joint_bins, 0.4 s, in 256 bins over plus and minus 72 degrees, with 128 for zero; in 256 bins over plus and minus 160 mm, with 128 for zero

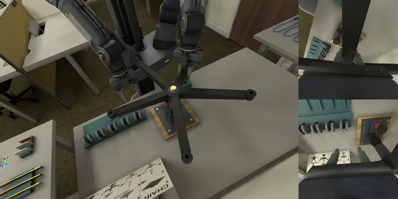R joints 13 -1 5 137 -42 30 35, 338 -282 929, 29 -5 -95, 20 98 1, 58. L joints -43 35 -16 104 2 40 -42, 423 -27 941, 9 -24 -97, 93 36 0, 32. Torso joints 494. Base. Camera 756 -364 1426, -56 22 -80, 57 80 -18

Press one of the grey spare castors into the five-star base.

124 154 113 134 53 111 212 134 128 128 128 128 128 128 128 0 128 128 128 128
